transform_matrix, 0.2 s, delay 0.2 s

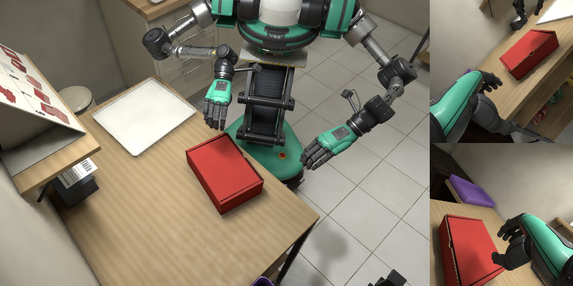R 531 -120 1010, 44 0 -90, 90 3 44, 33, tips 15 23 124, 21 71 125, 4 71 125, -13 72 122, -27 74 109. L 571 191 970, 12 -17 -98, -55 81 -21, 83, tips 15 2 124, 21 -96 125, 4 -96 126, -12 -96 122, -28 -96 107. Base. Camera 1175 26 1785, -58 -15 -80, -22 97 -3
right matrix: -0.026 0.897 0.442 0.531 1.000 0.028 0.003 -0.120 -0.009 0.442 -0.897 1.010; gripper: 0.033; thumb: 0.015 0.023 0.124; index: 0.021 0.071 0.125; middle: 0.004 0.071 0.125; ring: -0.013 0.072 0.122; little: -0.027 0.074 0.109
left matrix: -0.823 -0.555 0.124 0.571 -0.568 0.805 -0.169 0.191 -0.006 -0.209 -0.978 0.970; gripper: 0.083; thumb: 0.015 0.002 0.124; index: 0.021 -0.096 0.125; middle: 0.004 -0.096 0.126; ring: -0.012 -0.096 0.122; little: -0.028 -0.096 0.107
base: 0.000 0.000 0.000

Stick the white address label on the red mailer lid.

right matrix: 0.122 0.823 0.554 0.562 0.991 -0.076 -0.106 -0.217 -0.046 0.562 -0.826 0.997; ring: -0.013 0.073 0.122
left matrix: -0.823 -0.555 0.124 0.571 -0.569 0.805 -0.168 0.191 -0.007 -0.209 -0.978 0.970; thumb: 0.015 0.003 0.124; index: 0.022 -0.095 0.125; ring: -0.012 -0.097 0.122; little: -0.028 -0.097 0.106
